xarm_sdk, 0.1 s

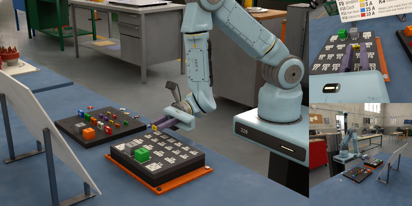R 587 -39 88, 99 7 -9, 8 -100 6, 18. Base. Camera 1204 792 537, -56 -75 -35, -80 60 -2
arm.set_servo_cartesian([586.7, -39.2, 88.3, 147.8, -83.6, 36.6])
arm.set_gripper_position(211)
base.move(0.0, 0.0, 0.0)

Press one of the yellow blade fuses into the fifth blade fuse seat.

arm.set_servo_cartesian([589.9, -35.8, 78.1, 179.9, -85.5, 1.1])
arm.set_gripper_position(0)
base.move(0.0, 0.2, 0.0)
